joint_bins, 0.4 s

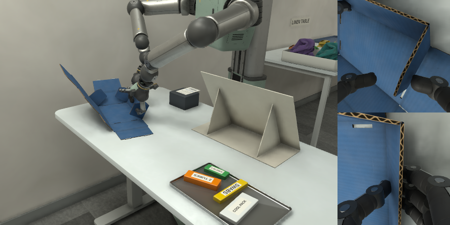R joints 87 33 -122 117 -53 -33 -22, 463 -135 789, 30 5 -95, -94 -15 -31, 0, tips 0 -11 145, 23 7 146, 0 5 147, -23 3 146. L joints 84 37 -117 106 -27 -8 79, 507 26 820, 17 -53 -83, -26 79 -56, 40, tips 0 30 129, 23 -102 130, 0 -28 131, -23 -101 130. Torso joints 744. Base. Camera 822 1363 1361, -32 -87 -38, -94 34 2

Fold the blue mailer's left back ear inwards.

128 128 128 128 128 128 128 0 128 128 128 128 128 128 128 128 128 128 128 128 138 129 121 102 117 176 85 80 128 128 128 128 128 128 128 128 128 128 128 128 128 128 128 128
